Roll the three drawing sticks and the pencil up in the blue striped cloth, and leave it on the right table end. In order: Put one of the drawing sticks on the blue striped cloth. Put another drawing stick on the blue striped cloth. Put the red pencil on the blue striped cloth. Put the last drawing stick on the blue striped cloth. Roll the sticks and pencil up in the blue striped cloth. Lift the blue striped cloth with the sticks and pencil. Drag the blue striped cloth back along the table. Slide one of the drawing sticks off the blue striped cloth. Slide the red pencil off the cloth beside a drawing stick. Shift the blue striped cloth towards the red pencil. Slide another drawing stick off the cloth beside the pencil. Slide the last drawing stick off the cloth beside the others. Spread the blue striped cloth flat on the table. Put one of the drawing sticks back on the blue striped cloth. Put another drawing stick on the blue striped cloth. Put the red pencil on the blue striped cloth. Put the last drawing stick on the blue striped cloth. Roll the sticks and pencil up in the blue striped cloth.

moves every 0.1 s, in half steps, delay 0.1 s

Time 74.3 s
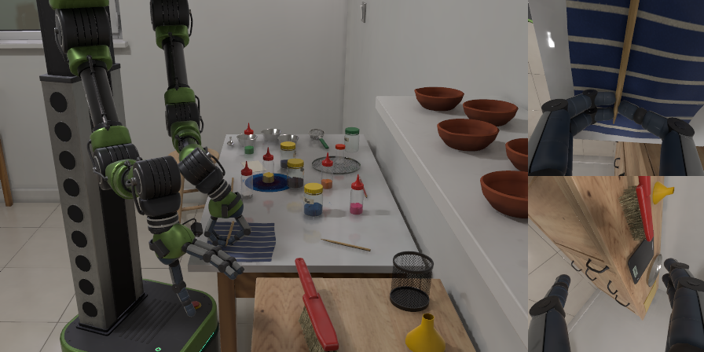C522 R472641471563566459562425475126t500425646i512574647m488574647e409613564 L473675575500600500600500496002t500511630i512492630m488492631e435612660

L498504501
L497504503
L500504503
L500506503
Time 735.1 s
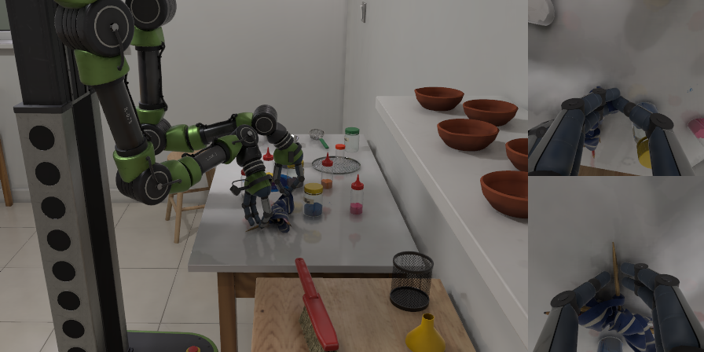C522 R493672605500600499439501579014t500484646i512515647m488515647e426619554 L516663639500600491598502518000t500504642i512497644m488494645e414621649

R499504498
R499504498
hold
Rm500501500
R499500498
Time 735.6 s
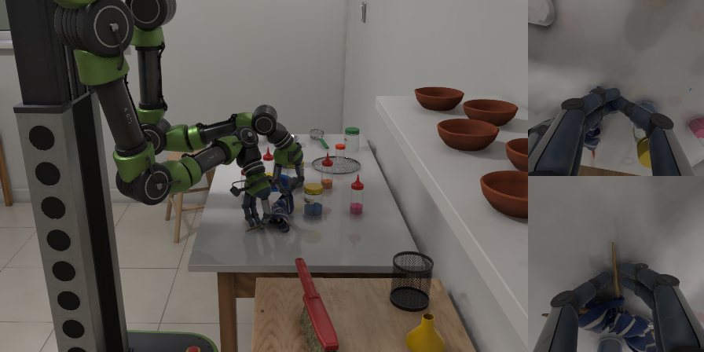C522 R493673605500600499439501579014t500484645i512515647m488514647e426619554 L516663639500600491598502518000t500504642i512497644m488494645e414621649

hold
hold
hold
hold
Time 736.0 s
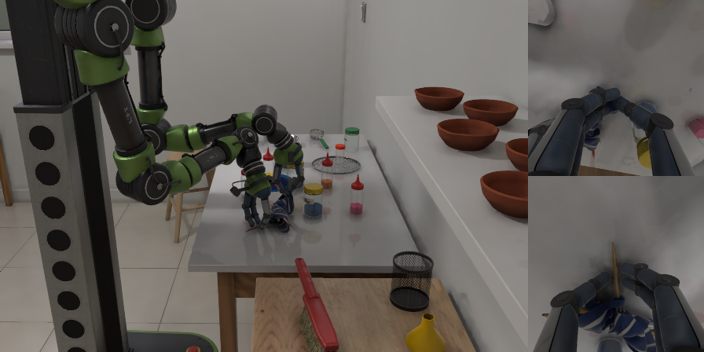C522 R493673605500600499439501579014t500484645i512515647m488515647e426619554 L516663639500600491598502518000t500504642i512497644m488494645e414621649

Rm500501500
hold
hold
hold
Rt500505500i500495500m500495500
